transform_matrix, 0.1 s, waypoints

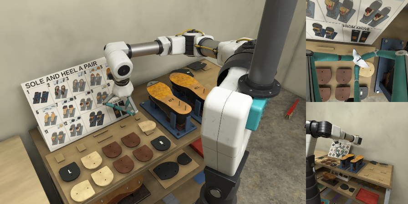R 504 -149 78, 13 -18 -98, -71 -71 3, 26, tips 0 -17 166, 18 10 168, -18 9 168. Base. Camera -67 510 823, 42 -66 -62, -84 -54 0
matrix: 0.694 -0.708 0.134 0.504 -0.686 -0.706 -0.176 -0.149 0.219 0.030 -0.975 0.078; gripper: 0.026; thumb: 0.000 -0.017 0.166; index: 0.018 0.010 0.168; middle: -0.018 0.009 0.168
base: 0.000 0.000 0.000

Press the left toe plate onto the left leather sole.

matrix: 0.240 -0.965 0.103 0.489 -0.956 -0.253 -0.145 -0.218 0.166 -0.064 -0.984 0.118; gripper: 0.011; thumb: 0.000 -0.014 0.165; index: 0.011 0.007 0.165; middle: -0.011 0.007 0.165
base: 0.000 0.001 0.000
